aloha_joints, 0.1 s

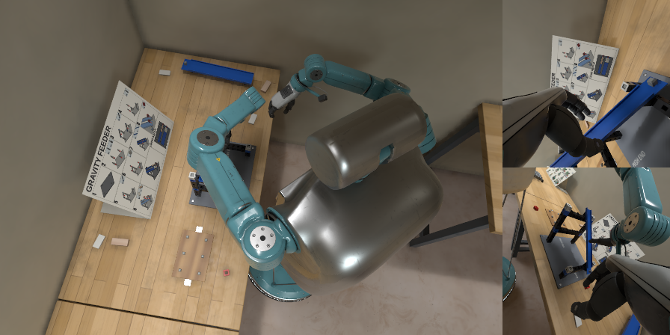R joints 39 42 -42 112 73 -73 -27, 411 -139 210, 0 0 -100, 25 97 0, 21, tips 15 22 125, 15 73 125, 6 43 74. L joints 84 -2 -111 69 66 -114 104, 448 119 187, -41 44 -80, -72 -69 -1, 50, tips 15 -14 124, 21 -79 125, 4 -79 125. Torso joints 383. Base. Camera -2 355 1282, 26 -25 -93, -59 -81 5
[1.466, -0.028, -1.936, 1.200, 1.158, -1.987, 1.815, 0.52, 0.015, -0.014, 0.124, 0.021, -0.079, 0.125, 0.004, -0.079, 0.125, 0.687, 0.741, -0.734, 1.959, 1.270, -1.280, -0.479, 0.22, 0.015, 0.022, 0.125, 0.015, 0.073, 0.125, 0.006, 0.043, 0.074, 0.383, 0.000, 0.000, 0.000]

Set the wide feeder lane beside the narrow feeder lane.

[1.471, -0.025, -1.937, 1.208, 1.153, -1.979, 1.806, 0.52, 0.015, -0.014, 0.124, 0.021, -0.079, 0.125, 0.004, -0.079, 0.125, 0.686, 0.741, -0.733, 1.959, 1.270, -1.280, -0.479, 0.23, 0.016, 0.022, 0.125, 0.015, 0.073, 0.125, 0.006, 0.043, 0.074, 0.383, 0.000, 0.000, 0.000]
